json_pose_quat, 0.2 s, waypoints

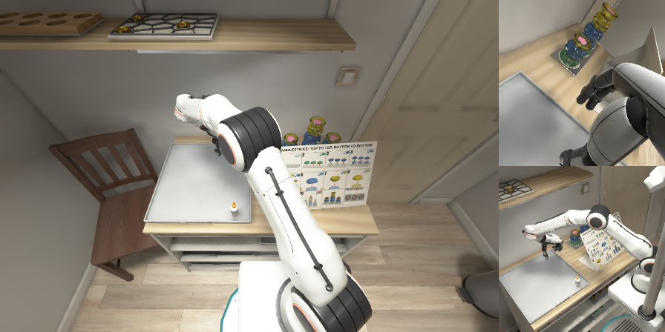R 660 241 159, 0 0 -100, 17 -99 0, 89, tips 21 11 177, 34 122 178, 9 122 178, -14 57 94, -30 55 84. Base. Head 0 50. Camera 19 158 828, 64 0 -77, 0 -100 0
{"arm": {"position": [0.660, 0.241, 0.159], "rotation": [0.001, 0.996, 0.084, -0.001], "gripper": 0.089, "thumb": [0.021, 0.011, 0.177], "index": [0.034, 0.122, 0.178], "middle": [0.009, 0.122, 0.178], "ring": [-0.014, 0.057, 0.094], "little": [-0.030, 0.055, 0.084]}, "base": [0.000, 0.000, 0.000], "head": [-0.001, 0.881]}

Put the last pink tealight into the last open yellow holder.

{"arm": {"position": [0.660, 0.240, 0.159], "gripper": 0.090, "little": [-0.030, 0.056, 0.084]}, "head": [-0.006, 0.881]}
